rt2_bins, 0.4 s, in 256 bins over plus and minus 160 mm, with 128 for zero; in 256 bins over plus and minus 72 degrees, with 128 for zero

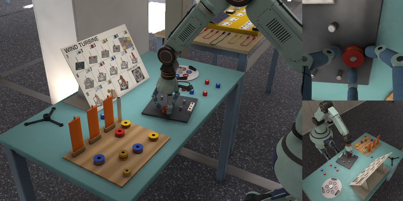R 500 -17 39, 6 -7 -100, 35 94 -4, 48, tips 0 -32 147, 28 16 146, -27 16 147. Base. Camera -2 970 713, 44 -75 -50, -86 -50 0

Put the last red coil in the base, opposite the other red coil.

0 131 156 156 128 128 128 170 128 128 128 128 128 128 128 128 128 128 128 128
